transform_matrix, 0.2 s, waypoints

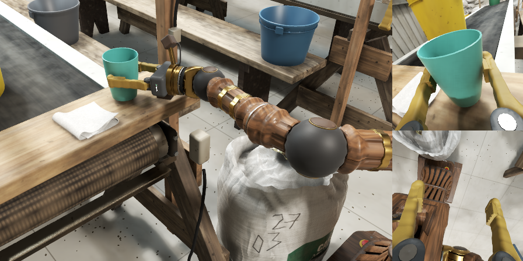R 375 -145 957, 0 0 -100, 0 -100 0, 100. L 674 555 919, 89 45 -7, 46 -89 0, 70. Camera -31 983 1344, 59 -55 -59, -68 -74 1
right matrix: 1.000 -0.001 -0.001 0.375 -0.001 -1.000 -0.002 -0.145 -0.001 0.002 -1.000 0.957; gripper: 0.100
left matrix: 0.058 0.455 0.889 0.674 0.031 -0.890 0.454 0.555 0.998 0.001 -0.066 0.919; gripper: 0.070

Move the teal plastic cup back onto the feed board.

right matrix: 1.000 -0.001 0.000 0.375 -0.001 -1.000 -0.001 -0.145 0.000 0.001 -1.000 0.957
left matrix: 0.058 0.462 0.885 0.673 0.031 -0.887 0.461 0.568 0.998 0.000 -0.066 0.910; gripper: 0.065
